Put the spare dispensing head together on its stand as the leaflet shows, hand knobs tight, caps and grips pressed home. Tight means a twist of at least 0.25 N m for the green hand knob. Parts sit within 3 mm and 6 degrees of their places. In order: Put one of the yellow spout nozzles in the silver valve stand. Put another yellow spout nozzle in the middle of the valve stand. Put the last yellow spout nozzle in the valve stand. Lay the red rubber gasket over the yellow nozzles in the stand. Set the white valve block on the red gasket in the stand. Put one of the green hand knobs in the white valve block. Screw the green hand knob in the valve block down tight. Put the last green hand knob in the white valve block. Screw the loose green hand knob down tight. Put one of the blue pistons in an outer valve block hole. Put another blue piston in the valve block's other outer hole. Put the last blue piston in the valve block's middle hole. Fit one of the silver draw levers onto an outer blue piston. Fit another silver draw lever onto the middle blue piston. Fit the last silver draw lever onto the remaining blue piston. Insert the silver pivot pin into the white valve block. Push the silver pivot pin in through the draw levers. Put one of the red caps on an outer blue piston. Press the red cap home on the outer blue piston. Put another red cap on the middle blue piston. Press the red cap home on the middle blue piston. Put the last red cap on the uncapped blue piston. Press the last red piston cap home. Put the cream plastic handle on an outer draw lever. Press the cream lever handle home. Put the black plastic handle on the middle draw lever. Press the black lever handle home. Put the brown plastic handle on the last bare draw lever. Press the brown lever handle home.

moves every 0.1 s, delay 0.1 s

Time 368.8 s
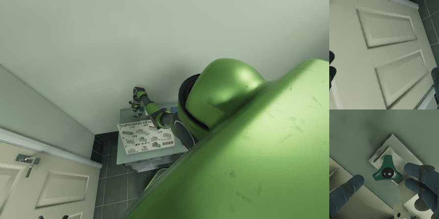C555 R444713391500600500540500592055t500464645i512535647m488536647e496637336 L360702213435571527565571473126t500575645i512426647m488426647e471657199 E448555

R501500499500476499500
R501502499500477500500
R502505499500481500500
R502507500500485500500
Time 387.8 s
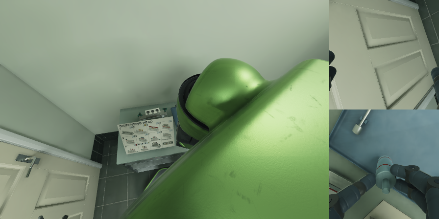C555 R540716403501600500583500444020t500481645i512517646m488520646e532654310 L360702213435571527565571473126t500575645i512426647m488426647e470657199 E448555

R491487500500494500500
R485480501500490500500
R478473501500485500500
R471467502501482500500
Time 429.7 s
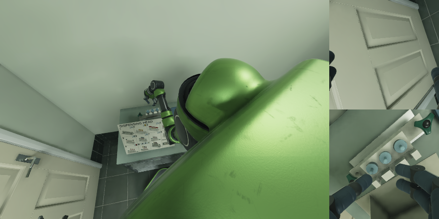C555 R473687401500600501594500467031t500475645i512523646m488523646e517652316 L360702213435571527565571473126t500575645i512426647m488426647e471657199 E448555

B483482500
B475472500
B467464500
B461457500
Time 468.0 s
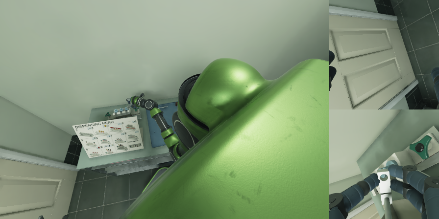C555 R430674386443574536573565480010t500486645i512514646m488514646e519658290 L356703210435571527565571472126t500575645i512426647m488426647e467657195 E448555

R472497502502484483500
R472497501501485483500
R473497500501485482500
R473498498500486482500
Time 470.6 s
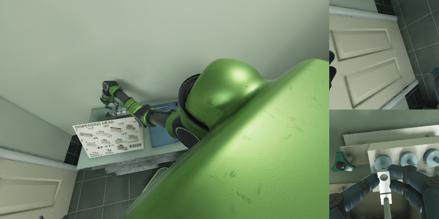C555 R395687380506600497597495525010t500486645i512514646m488513646e473629327 L358704207435571527565571473126t500575645i512426647m488426647e469658193 E448555

hold
hold
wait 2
R501500499
R502501499499500500500
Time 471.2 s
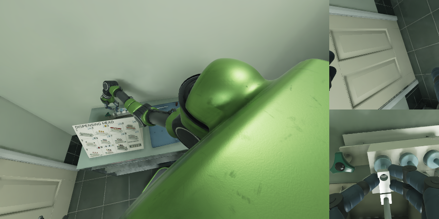C555 R395687380506600497597495526010t500486645i512514646m488513646e473629328 L358704207435571527565571473126t500575645i512426647m488426647e469658193 E448555

hold
R502501500499499500500
hold
hold
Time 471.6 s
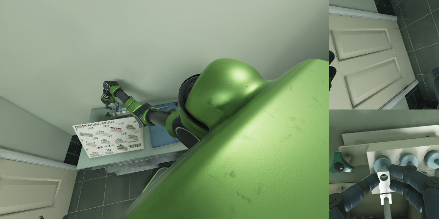C555 R396688380506600496596495526010t500486645i512514646m488513646e473629328 L358704207435571527565571473126t500575645i512426647m488426647e469658193 E448555

R501499499
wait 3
R501499500
hold
R500499500
R500500500
R500501499
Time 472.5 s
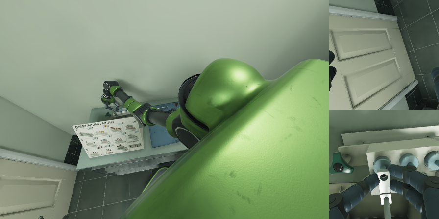C555 R395688380506600496596495526010t500486645i512514646m488513646e473628328 L358704207435571527565571473126t500575645i512426647m488426647e469658193 E448555

R501502499
R501502499
hold
hold
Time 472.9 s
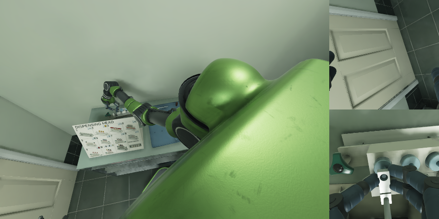C555 R395689380506600496596495527008t500487644i512513646m488512646e473628328 L358704207435571527565571473126t500575645i512426647m488426647e469658193 E448555

hold
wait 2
R501501499
R501502499
R501504499
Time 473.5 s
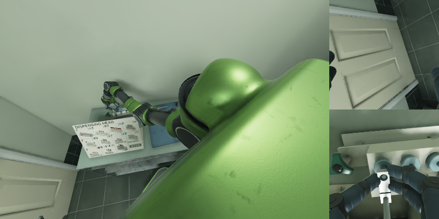C555 R395690380506600496596495527007t500487644i512512646m488512645e473628328 L358704207435571527565571473126t500575645i512426647m488426647e469658193 E448555

R501504499t500510497i500491496
R501504499
R501503499
hold
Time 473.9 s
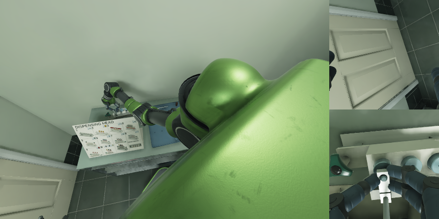C555 R395691380506600496596495526007t500487645i512512645m488511645e473628328 L358704207435571527565571473126t500575645i512426647m488426647e469658193 E448555

Rt500508497i500494498m500492497
R501500499t500503499i500498499m500497499
Rt500499500i500501500m500501500
Rt500498500i500502500m500502500
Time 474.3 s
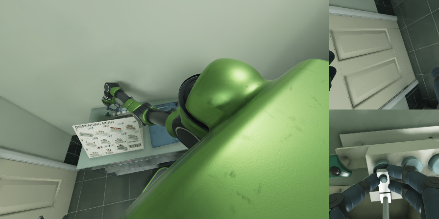C555 R395692380506600496596495526009t500486645i512512646m488512646e473628328 L357704207435571527565571473126t500575645i512426647m488426647e469658193 E448555

Rt500497500i500503500m500503500
Rt500497500i500503500m500503500
hold
R501499500t500498500
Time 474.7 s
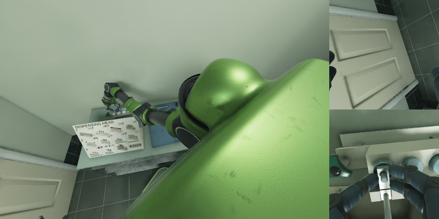C555 R395692380506600496596495526016t500483645i512516646m488516646e473628328 L358704207435571527565571473126t500575645i512426647m488426647e469658193 E448555

Rt500498500i500502500m500502500
Ri500502501
Rm500502501
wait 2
R501498499501500501500
R502496499503500503500
R502492498505500505500
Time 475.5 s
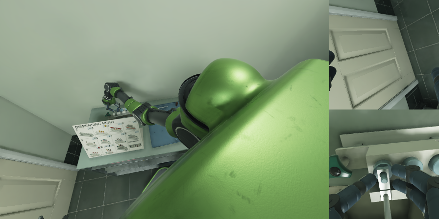C555 R395692380506600496596495526020t500481645i512518647m488519647e473629328 L358704207435571527565571473126t500575645i512426647m488426647e469658193 E448555

R502486497508500508500
R501474497511500512500
R501462496513500515500t500496500i500504500m500504500
R505451497515501516500t500495500i500505500
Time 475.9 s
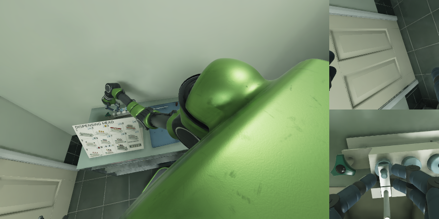C555 R395687380496600506596502526020t500481645i512518647m488519647e480637322 L358704207435571527565571473126t500575645i512426647m488426647e469658193 E448555

R510447499516501516500
R515455500518498512500
R518467502519494508500
R521479503521492503500
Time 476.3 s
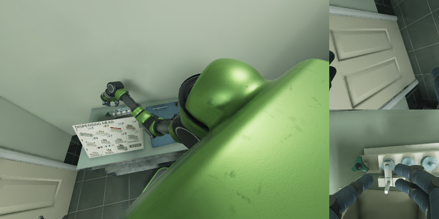C555 R398671380480595524595513528029t500476645i512523647m488522647e488645315 L358704207435571527565571473126t500575645i512426647m488426647e468658193 E448555

R524487505521491500500
R528494506521491497500
R531499507521491496500
R533502507521491494500
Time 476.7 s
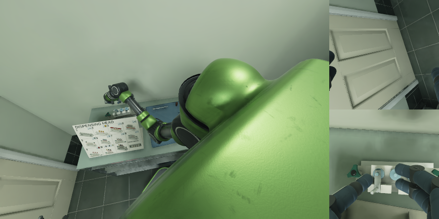C555 R405667382476587543591505540030t500476645i512523647m488522647e495650309 L357704207435571527565571473126t500575645i512426647m488426647e468659193 E448555

R534502507521491493500
R534502507520491492500
R534503507520490492500
R533504507519490491500
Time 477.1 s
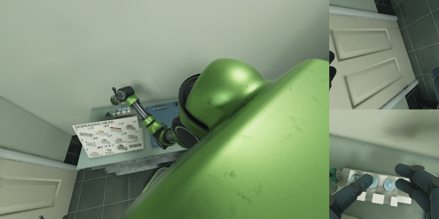C555 R416667385477577560586488549030t500476645i512523647m488522647e502654303 L357704207435571527565571473126t500575645i512426647m488426647e468659193 E448555

R532504506519490490500
R532504506518490489500
R532503506518490488500
R532503506518490487500
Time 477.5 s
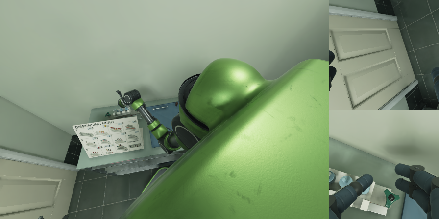C555 R426669388477565572578468554030t500476645i512523647m488522647e509657297 L357704207435571527565571473126t500575645i512426647m488426647e468659193 E448555

R531502506517490487500
R531502506516490486500
R530503506516490486500
R530503506515490486500
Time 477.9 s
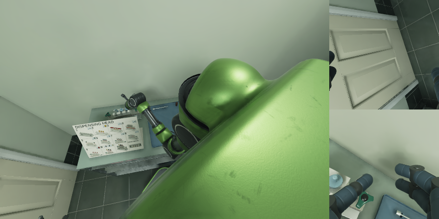C555 R436669391476554581565447554030t500476645i512523647m488522647e515658292 L357704207435571527565571473126t500575645i512426647m488426647e468659194 E448555

R530504506515489485500
R530503506514489485500
R530504506514489484500
R529503506513489484500
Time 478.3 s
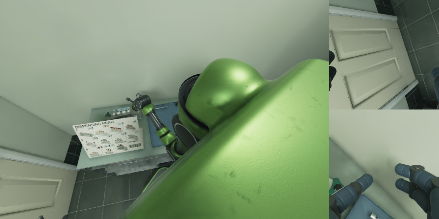C555 R445670393474544586548429551030t500476645i512523647m488522647e519659288 L357704207435571527565571473126t500575645i512426647m488426647e468659194 E448555

R528504507512489483500
R528503507512489483500
R528503507511489482500
R529503507511489482500
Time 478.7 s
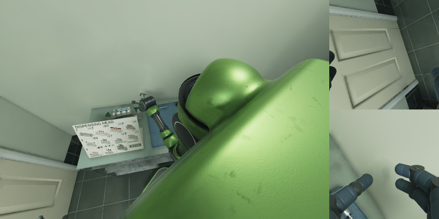C555 R455670397471537588527415544030t500476645i512523647m488522647e522658286 L356703210435571527565571472126t500575645i512426647m488426647e467657195 E448555

R530503507510489482500
R530504507509489482500
R530505506508489481500
R530506505507489481500
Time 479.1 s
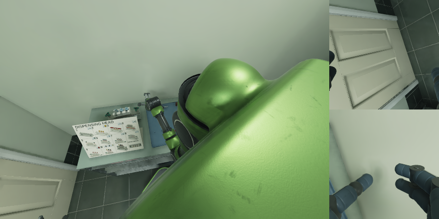C555 R464671400466533588504407536030t500476645i512523647m488522647e523658283 L356703210435571527565571472126t500575645i512426647m488426647e467657195 E448555

R529507504507489481500
R529508504506489481500
R529508504505489480500
R528509503504488480500
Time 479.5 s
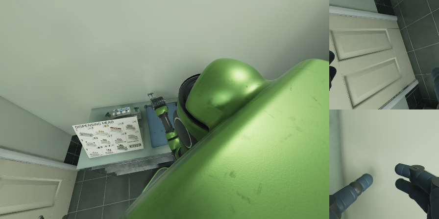C555 R473674401462534586479406528030t500476645i512523647m488522647e524658281 L356703210435571527565571472126t500575645i512426647m488426647e467657195 E448555

R528510502503488480500
R528510501502488480500
R528509500501488480500
R528509500500488480500
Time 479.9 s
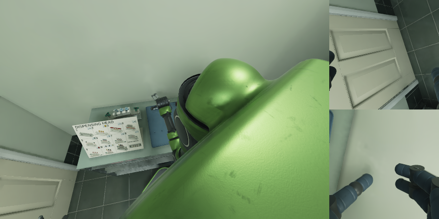C555 R482677402459541581455413520030t500476645i512523647m488522647e524658280 L356703210435571527565571472126t500575645i512426647m488426647e467657195 E448555

R529510500499488480500
R529511500498488480500
R529512500498488480500
R530512499497488480500
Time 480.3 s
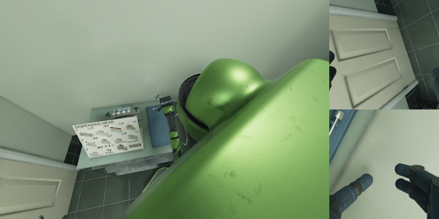C555 R491681402458551575434426513030t500476645i512523647m488522647e524658281 L356703210435571527565571472126t500575645i512426647m488426647e467657195 E448555

R529511499496488480500
R529511499495488481500
R529511500495488481500
R530512500494488481500
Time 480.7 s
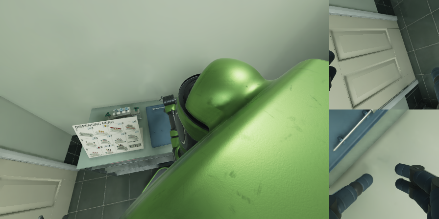C555 R501686402460563566418443506030t500476645i512523647m488522647e523658283 L356703210435571527565571472126t500575645i512426647m488426647e467657195 E448555

R529511500493488481500
R530511500492488482500
R530511501491488482500
R531512501490488483500
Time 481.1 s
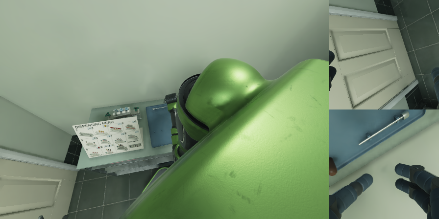C555 R510690402466576556408461497030t500476645i512523647m488522647e523658287 L356703210435571527565571472126t500575645i512426647m488426647e467657195 E448555

R529512502489489484500
R521509501492492488500
hold
hold
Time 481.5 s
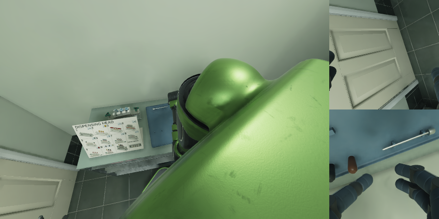C555 R519694402474586543404476489030t500476645i512523647m488522647e523658292 L356703210435571527565571472126t500575645i512426647m488426647e467657195 E448555

hold
R501499499
hold
R506502500498498498500
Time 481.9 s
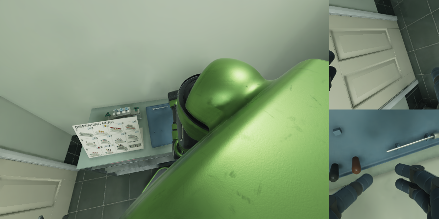C555 R519694402475587543403477489030t500476645i512523647m488522647e523658292 L356703210435571527565571472126t500575645i512426647m488426647e467657195 E448555

R514505501494495493500
R524509501489491489500
R530511501486490486500
R533513500485489486500
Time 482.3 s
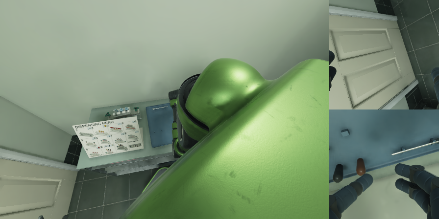C555 R524696403479592535403484484030t500476645i512523647m488522647e523657297 L356703210435571527565571472126t500575645i512426647m488426647e467657195 E448555

R533513499484490486500
R535514498483491488500
R538515498482493489500
R539516498484496492500
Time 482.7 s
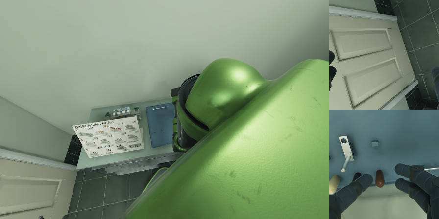C555 R535701402490598515403494475030t500476645i512523647m488522647e524655304 L356703209435571527565571472126t500575645i512426647m488426647e467657195 E448555

R538516498487501495500
R533514499491504498500
R525510499495505499500
R516506499497503500500
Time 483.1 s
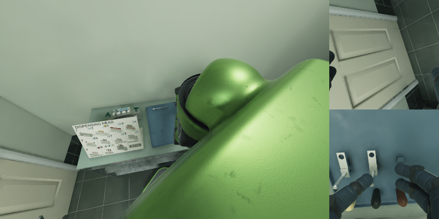C555 R547707401495600500403496476030t500476645i512523647m488522647e526653311 L356703210435571527565571472126t500575645i512426647m488426647e467657195 E448555

R508503499
hold
hold
hold
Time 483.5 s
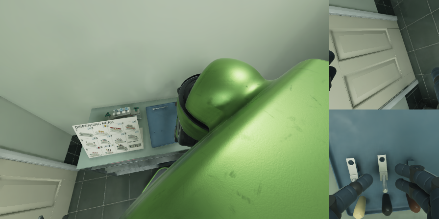C555 R550708401495600499403495478030t500476645i512523647m488522647e526653312 L356703209435571527565571472126t500575645i512426647m488426647e467657195 E448555

hold
R501501499
R501504499
R501510499
R501516499
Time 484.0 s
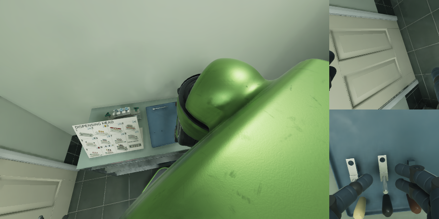C555 R550709401495600499403495478030t500476645i512523647m488522647e526653312 L356703210435571527565571472126t500575645i512426647m488426647e467657195 E448555

R501523498
R502528497501501499500
R501528496
R501525496
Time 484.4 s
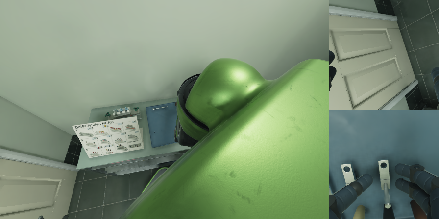C555 R550718401496600499402496478030t500476645i512523647m488522647e526653312 L356703210435571527565571472126t500575645i512426647m488426647e467657195 E448555

R500518497
R501511498
R501505499
hold
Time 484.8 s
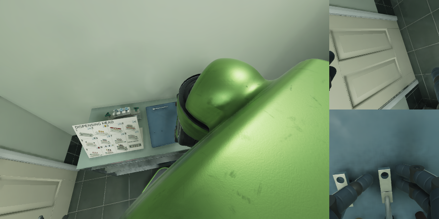C555 R551723401496600499402496479030t500476645i512523647m488522647e526653312 L356703210435571527565571472126t500575645i512426647m488426647e467657195 E448555

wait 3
R499500498t500501500i500499500m500498500
Rt500506499i500496499m500495499
R499500498t500505500i500495500m500494500
Rt500505500i500495500m500495500
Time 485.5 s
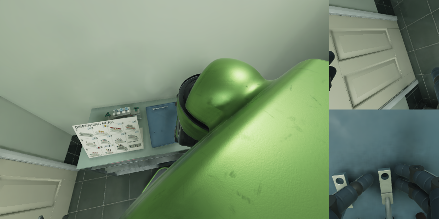C555 R550723400496600499402496479025t500479645i512521646m488520647e526653312 L356703210435571527565571472126t500575645i512426647m488426647e467657195 E448555

Rt500504500i500496500m500495500
Rt500504500i500495500m500495500
Rt500504500i500495500m500495500
Rt500504500i500496500m500500499
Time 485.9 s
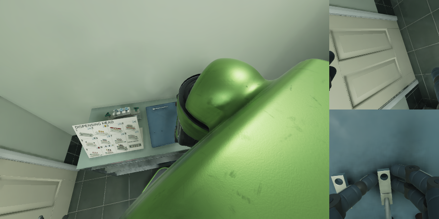C555 R550723400496600499402496479015t500484645i512516646m488515647e526653312 L356703210435571527565571472126t500575645i512426647m488426647e467657195 E448555

Rt500499500i500495500m500500499
Rt500504498i500497499m500495498
Rt500509496i500493497m500490497
Rt500515494i500490496m500487496
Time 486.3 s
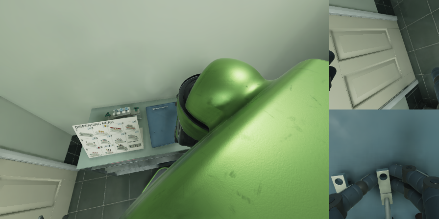C555 R550723400496600499402496479013t500484645i512513647m488514646e526653312 L356703210435571527565571472126t500575645i512426647m488426647e467657195 E448555

R500499499t500515494i500490496
Rm500488496
hold
Ri500490496
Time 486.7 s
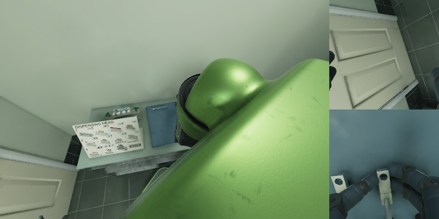C555 R550723400496600499402496479011t500485645i512513646m488513647e526653312 L356703209435571527565571472126t500575645i512426647m488426647e467657195 E448555

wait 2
R500496498501500500500
R500491497503500500500
R500481497507500500500
R500471497511500499500
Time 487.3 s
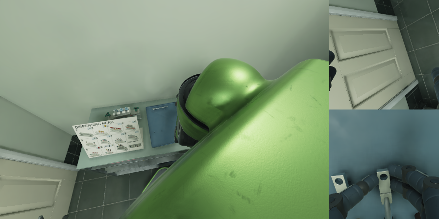C555 R550722400496600501402497478011t500485645i512513646m488513647e526654309 L356703210435571527565571472126t500575645i512426647m488426647e467657195 E448555

R499459497515501499500
R499452496518502500500
R499453496519506502500
R499459497519509505500
